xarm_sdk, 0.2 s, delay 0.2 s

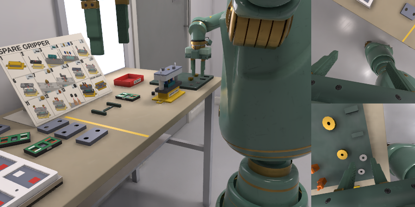R 284 -489 47, 0 0 -100, -97 26 0, 33. L 338 334 323, 0 0 -100, 0 -100 0, 110. Base. Camera 118 826 400, 26 -90 -35, -96 -26 -4
right.set_servo_cartesian([284.0, -488.5, 47.3, 180.0, 0.1, -105.1])
right.set_gripper_position(258)
left.set_servo_cartesian([338.0, 333.9, 322.9, 180.0, 0.0, 0.1])
left.set_gripper_position(850)
base.move(0.0, 0.0, 0.0)

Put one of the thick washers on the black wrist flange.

right.set_servo_cartesian([284.2, -488.6, 41.4, 180.2, 0.0, -105.2])
left.set_servo_cartesian([337.9, 334.1, 322.9, 180.0, 0.0, 0.0])
base.move(0.0, 0.1, 0.0)
